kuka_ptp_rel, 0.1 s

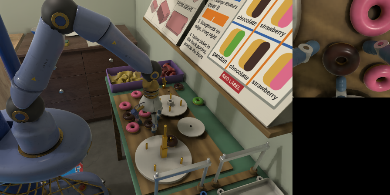R joints -13 26 8 109 -5 45 -89, 468 145 25, 0 0 -100, -38 92 0, 71, tips 0 -44 146, 38 22 147, -38 22 147. Torso joints 416. Base. Camera 515 -483 619, -8 80 -59, 99 10 0

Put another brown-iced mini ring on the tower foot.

GRIP(59.7)
SET_thumb({thumb_x 0.0, thumb_y 5.0, thumb_z 0.0})
SET_index({index_x -5.0, index_y -3.0, index_z 0.0})
SET_middle({middle_x 4.0, middle_y -3.0, middle_z 0.0})
